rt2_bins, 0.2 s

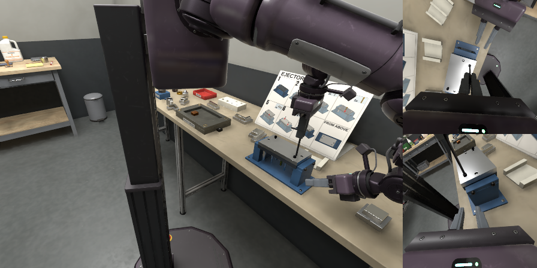R 407 -166 68, -40 72 -57, 92 28 -28, 26. L 385 -79 193, 0 0 -100, -77 -64 0, 5. Base. Camera -7 -592 510, 13 86 -49, 99 -15 1

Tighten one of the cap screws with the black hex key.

0 128 128 128 128 128 128 196 128 128 128 128 128 204 245 128 128 128
